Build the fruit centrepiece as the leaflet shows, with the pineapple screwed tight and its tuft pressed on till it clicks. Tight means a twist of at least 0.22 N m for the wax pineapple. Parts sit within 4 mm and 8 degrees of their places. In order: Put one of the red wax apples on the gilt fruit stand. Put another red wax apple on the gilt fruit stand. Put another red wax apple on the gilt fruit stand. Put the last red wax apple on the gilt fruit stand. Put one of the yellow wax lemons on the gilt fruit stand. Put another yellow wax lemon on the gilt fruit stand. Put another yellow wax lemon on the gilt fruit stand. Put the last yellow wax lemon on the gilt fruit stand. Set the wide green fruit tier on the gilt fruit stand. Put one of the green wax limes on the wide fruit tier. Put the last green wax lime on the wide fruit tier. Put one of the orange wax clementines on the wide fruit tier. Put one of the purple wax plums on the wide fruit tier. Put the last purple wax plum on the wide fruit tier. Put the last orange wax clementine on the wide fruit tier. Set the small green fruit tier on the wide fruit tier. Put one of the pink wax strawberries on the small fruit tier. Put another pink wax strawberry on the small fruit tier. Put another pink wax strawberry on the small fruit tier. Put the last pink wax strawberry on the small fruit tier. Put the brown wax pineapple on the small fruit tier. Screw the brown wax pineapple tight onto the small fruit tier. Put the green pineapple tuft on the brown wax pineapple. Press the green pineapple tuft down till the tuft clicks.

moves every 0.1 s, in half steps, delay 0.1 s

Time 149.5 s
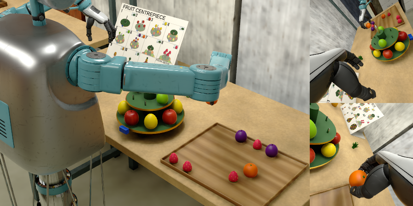C530 R547721633501600500500500600040t515518624i521574625m503573625e532657541 L441690702501600500402501520070t515496625i521411625m504410626e353669698

R421460538500464500500
R419466540500464500500e499486540
R417474542500466502500e499488546
R417480542500466502500e496494550
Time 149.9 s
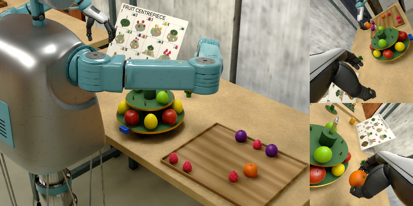C530 R530713642501600500474500597040t515518624i521574625m503572625e532655547 L441690702501600500402501520070t515496625i521411625m504410626e353669698

R417492540500466500500
R423498538500470500500
R432512531500482500500
R446520524t501521496m501494499
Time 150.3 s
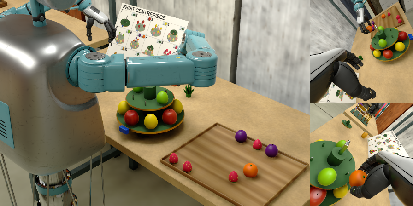C530 R512712651500600500452500588040t515518624i521574625m503572625e530656560 L441690702501600500402501520070t515496625i521411625m504410626e353669698

R467528514
R485528507500500502500
R496518502
R500506500
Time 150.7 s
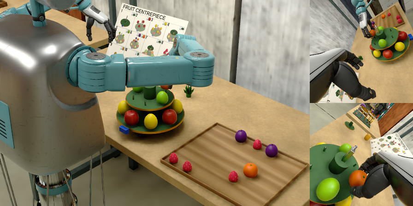C530 R507717653500600500452500588040t515518624i521574625m504573625e529658563 L441690702501600500402501520070t515496625i521411625m504410626e353669698

hold
hold
R500502500
R500504502
R500508502
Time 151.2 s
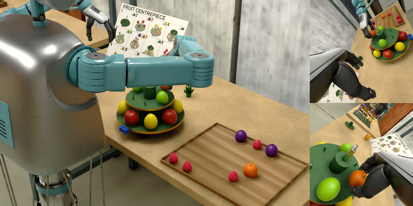C530 R507718653500600500452500588040t515518624i521574625m504573625e529658563 L441690702501600500402501520070t515496625i521411625m504410626e353669698

R500510500
R500514500
R500516500
R500518500e498500502
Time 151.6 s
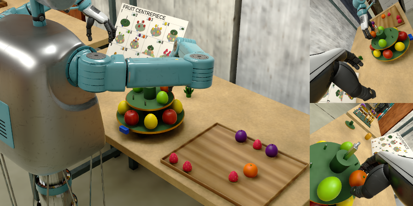C530 R507720653500600500452500588040t515518624i521574625m504573625e529660563 L441690702501600500402501520070t515496625i521411625m504410626e353669698

R500518500
R500518500
R500520500
R500512500
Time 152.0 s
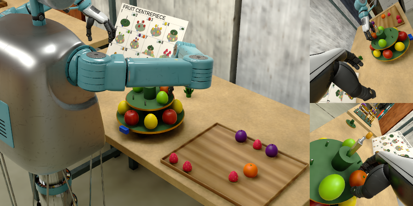C530 R507725653500600500452500588040t515518624i521574625m504573625e529661564 L441690702501600500402501520070t515496625i521411625m504410626e353669698

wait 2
Rt501516497i500490498m500495498
Rt500505500i500497500m500498500
Rt500499500i500501500m500501500
Rt500499500i500501500m500501500
Rt500499500i500502500m500502500
Rt500498500i500502500m500503500
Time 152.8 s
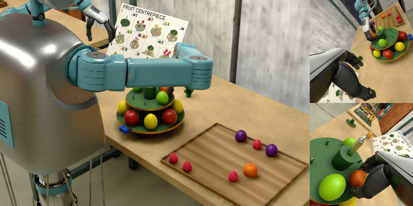C530 R507725653500600500452500588044t515516625i521576625m504574625e528661564 L441690702501600500402501520070t515496625i521411625m504410626e353669698

Rt500495500i500506500m500507500
Rt500493500i500507500m500508500
Rt500495500
Rt501498500
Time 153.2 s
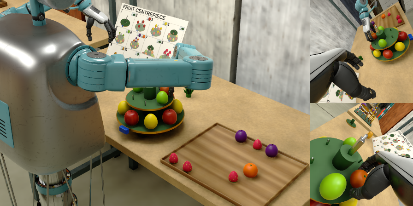C530 R507725653500600500452500588056t514511625i521582626m504582625e528661564 L441690702501600500402501520070t515496625i521411625m504410626e353669698

hold
hold
R500480500
R502460500
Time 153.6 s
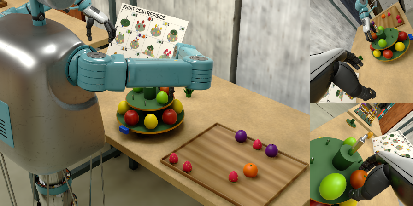C530 R507725653500600500452500588058t515510625i521583625m504583625e528661564 L441690702501600500402501520070t515496625i521411625m504410626e353669698

R510444495500502498500
R523444486500506500500
R548460475500518500500
R571484465500530500500
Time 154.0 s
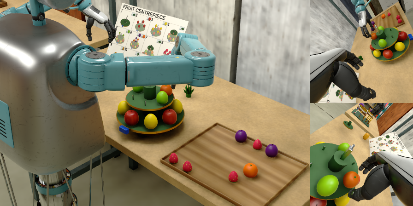C530 R510714651500600501455500589058t515510625i521583625m504583625e530657561 L441690702501600500402501520070t515496625i521411625m504410626e353669698

R579500460500534500500e510488447
R579510460500536500500e508490448
R579516458500536500500
R580518454500536500500
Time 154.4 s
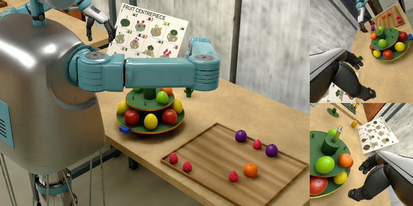C530 R527714643500600501479500598058t515510625i521583625m504583625e532654550 L441690702501600500402501520070t515496625i521411625m504410626e353669698

R580518452500536500500
R578518452500534500500
R576520451498534500500
R576520451498536500500e499496466
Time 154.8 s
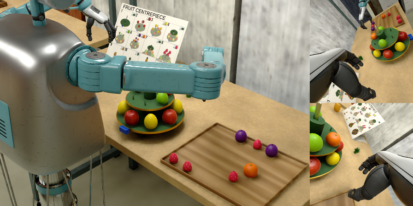C530 R545719631500600500508500600058t515510625i521583625m504583625e532656538 L441690702501600500402501520070t515496625i521411625m504410626e353669698

R576520449500536500500
R576518449500536498500
R574518449500536498500
R572520449500536500500
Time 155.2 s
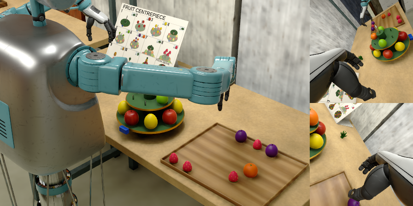C530 R559722622500600500531500595058t515510625i521583625m504583625e531655533 L441690702501600500402501520070t515496625i521411625m504410626e353669698

R572520449500534500500
R572520449500534500500
R572518451500536498500e499500492
R572518449498536498500e498498496
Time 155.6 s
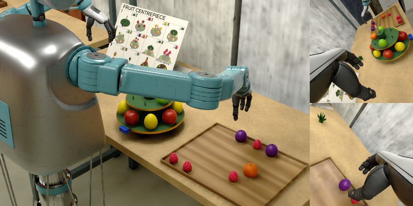C530 R574726611500600500554500584058t515510625i521583625m504583625e530657529 L441690702501600500402501520070t515496625i521411625m504410626e353669698

R570518449498536500500
R568520449500536500500
R566526451500536498500
R564534453500534498500
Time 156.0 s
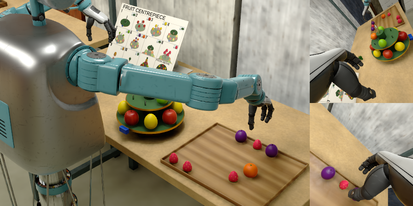C530 R589731600500600500574500567058t515510625i521583625m504583625e530658529 L441690702501600500402501520070t515496625i521411625m504410626e353669698

R553552462500532500500
R540568473500530500500
R521572488498518498500
R508568495498506498500
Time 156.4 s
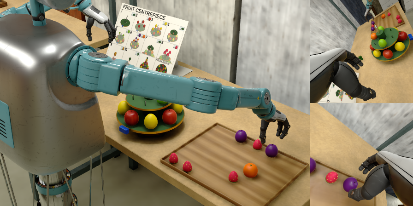C530 R599742592499600500587501549058t515510625i521583625m504583625e530663533 L441690702501600500402501520070t515496625i521411625m504410626e353669698

R502556500
R502544502e496520526
R502524502
hold
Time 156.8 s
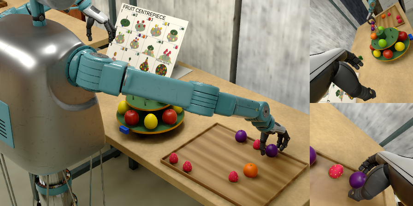C530 R599753592500600500588500548058t515510625i521583625m504583625e530670540 L441690702501600500402501520070t515496625i521411625m504410626e353669698

hold
hold
Rt500503500i500497500m500497500
Rt500505500i500495500m500495500
Rt500505500
